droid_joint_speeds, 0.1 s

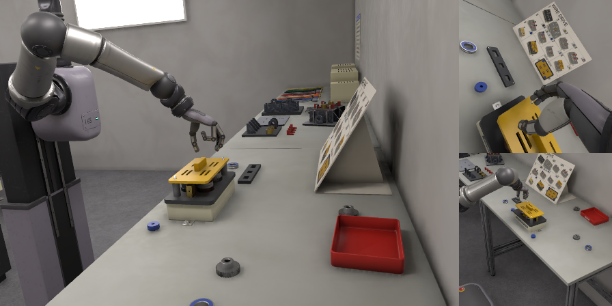R joints 131 35 44 116 -106 -39 70, 505 -46 134, 0 0 -100, 95 31 0, 41, tips 12 12 105, 20 66 105, 5 66 106, -8 34 55. Torso joints 781. Base. Camera 845 -1004 380, -27 93 -25, 96 26 -8

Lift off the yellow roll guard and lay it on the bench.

[0.01, 0.19, -0.20, 0.04, -0.30, -0.28, 0.60, 0.48, 0.000, 0.000, 0.000, 0.000, 0.000, 0.000, 0.000, 0.000, 0.000, 0.000, 0.000, 0.000, 0.000, 0.000, 0.000, 0.00]
